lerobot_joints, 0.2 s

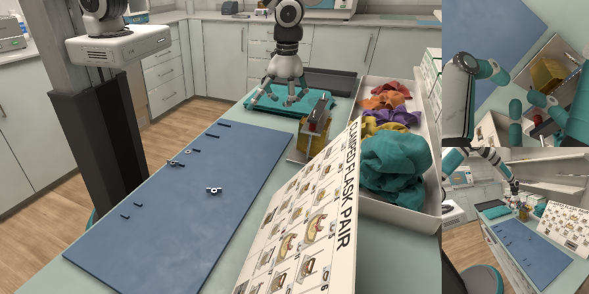R joints -1 44 93 1 43 25, 644 13 161, 1 1 -100, 91 -42 1, 31, tips 0 -24 133, 113 -37 129, 14 19 132, -14 19 133, -113 -36 129. Torso joints 730. Base. Camera 739 -759 496, -31 78 -54, 94 35 -4
{"j1.pos": -1.1, "j2.pos": 43.8, "j3.pos": 92.6, "j4.pos": 0.5, "j5.pos": 43.0, "j6.pos": 25.2, "grip.pos": 20, "thumb_x.pos": 0.0, "thumb_y.pos": -23.9, "thumb_z.pos": 133.1, "index_x.pos": 112.5, "index_y.pos": -36.9, "index_z.pos": 129.0, "middle_x.pos": 13.7, "middle_y.pos": 19.1, "middle_z.pos": 132.5, "ring_x.pos": -13.8, "ring_y.pos": 19.2, "ring_z.pos": 132.9, "little_x.pos": -113.1, "little_y.pos": -36.4, "little_z.pos": 128.9, "t1.pos": 730.0, "forward.pos": 0.0, "left.pos": 0.0, "turn_left.pos": 0.0}

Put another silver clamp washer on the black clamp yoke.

{"j1.pos": 1.8, "j2.pos": 40.2, "j3.pos": 103.9, "j4.pos": 0.3, "j5.pos": 35.8, "j6.pos": 29.4, "grip.pos": 20, "thumb_x.pos": 0.0, "thumb_y.pos": -23.9, "thumb_z.pos": 133.0, "index_x.pos": 112.6, "index_y.pos": -36.9, "index_z.pos": 129.0, "middle_x.pos": 13.7, "middle_y.pos": 19.3, "middle_z.pos": 132.4, "ring_x.pos": -14.1, "ring_y.pos": 18.8, "ring_z.pos": 132.6, "little_x.pos": -113.9, "little_y.pos": -36.6, "little_z.pos": 128.6, "t1.pos": 730.0, "forward.pos": 0.0, "left.pos": 0.0, "turn_left.pos": 0.0}
